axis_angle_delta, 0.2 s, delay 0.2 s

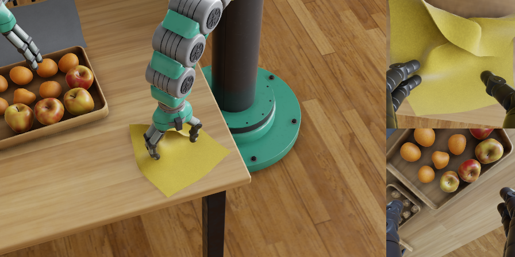R 706 -433 233, 0 0 -100, 9 100 0, 126, tips 0 -75 146, 12 74 147, -12 74 147. L 738 -47 32, 0 -1 -100, -58 81 -1, 81, tips 0 50 146, 12 -48 147, -12 -48 147. Camera 1632 198 1259, -61 -13 -78, -19 98 -2

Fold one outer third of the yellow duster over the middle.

right position: 0.0 0.0 0.0
left position: 0.0 0.0 -1.5; gripper: 8.2; thumb: 0.0 0.0 0.0; index: 0.0 -0.1 0.0; middle: 0.0 -0.1 0.0
